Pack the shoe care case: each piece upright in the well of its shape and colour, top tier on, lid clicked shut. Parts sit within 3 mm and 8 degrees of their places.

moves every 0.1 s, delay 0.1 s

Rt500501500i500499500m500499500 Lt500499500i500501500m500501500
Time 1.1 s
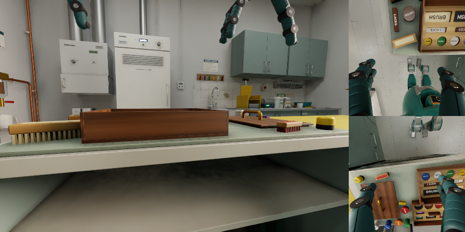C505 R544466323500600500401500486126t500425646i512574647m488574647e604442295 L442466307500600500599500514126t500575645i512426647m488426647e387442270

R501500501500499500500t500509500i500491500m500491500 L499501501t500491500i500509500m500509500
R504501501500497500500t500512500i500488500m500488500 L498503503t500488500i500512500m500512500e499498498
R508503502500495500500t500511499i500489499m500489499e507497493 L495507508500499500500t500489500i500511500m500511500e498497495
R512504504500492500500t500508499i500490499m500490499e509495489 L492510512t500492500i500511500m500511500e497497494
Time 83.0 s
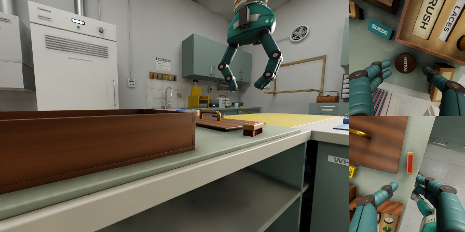C505 R540487325500600501574500433037t500472646i512526646m488526646e607444295 L413504290500600500574500432066t500542645i512460646m488459646e364450234

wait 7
L500501500
L500503500
L499504500
L499505500
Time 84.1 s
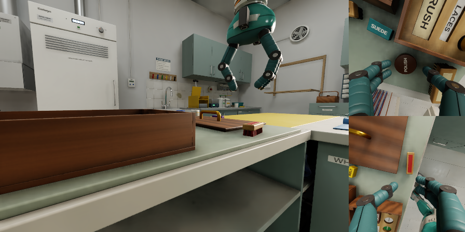C505 R540487325500600501574500433037t500472646i512526646m488526646e607444295 L413504290500600500574500433066t500542645i512460646m488459646e364451234

L499506500
L499506500
L500505500
L500505500
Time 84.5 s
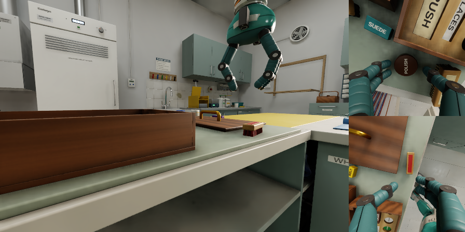C505 R540487325500600501574500433037t500472646i512526646m488526646e607444295 L413507290500600500574500433066t500542645i512460646m488459646e364451233

L500506500
L501506500
L501505500
L500504501
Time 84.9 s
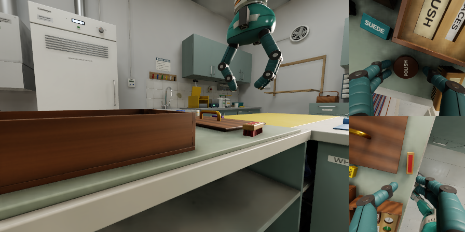C505 R540487325500600501574500433037t500472646i512526646m488526646e607444295 L413509290500600500574500433066t500542645i512460646m488459646e364452234

L500503501
hold
hold
Lt500497500i500503500m500503500
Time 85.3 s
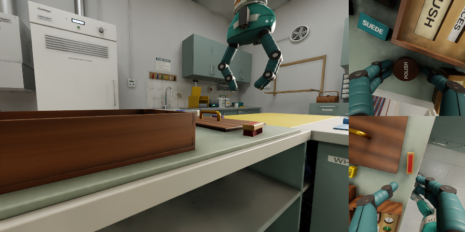C505 R540487325500600501574500433037t500472646i512526646m488526646e607444295 L413510290500600500574500433065t500542645i512460646m488459646e364452234

Lt500495500i500505500m500505500
Lt500495500m500505500
Lt500495500i500505500m500505500
Lt500495500i500505500m500505500
Lt500495500i500505500m500505500
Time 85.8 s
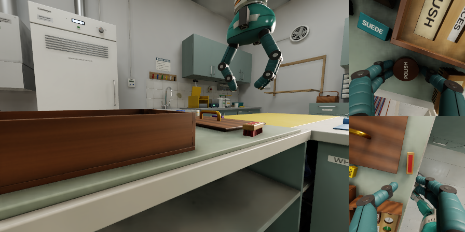C505 R540487325500600501574500433037t500472646i512526646m488526646e607444295 L413510290500600500574500433056t500537645i512464646m488464646e364452234

Lt500495500i500505500m500505500
Lt500497500i500502500m500502500
Lt500493498i500504499m500505499
Lt500489497i500508498m500508498
hold
